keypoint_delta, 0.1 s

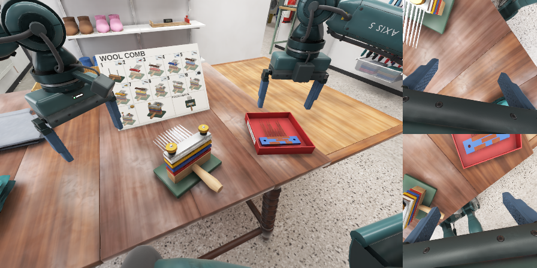R 215 246 406, 0 100 0, 100 0 -6, 110. L -226 256 284, 1 100 0, -55 0 -84, 106. Base. Camera 488, 0 65 76, 100 0 0

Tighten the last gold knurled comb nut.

R500500500 L469493488496500496501501503 B500500500
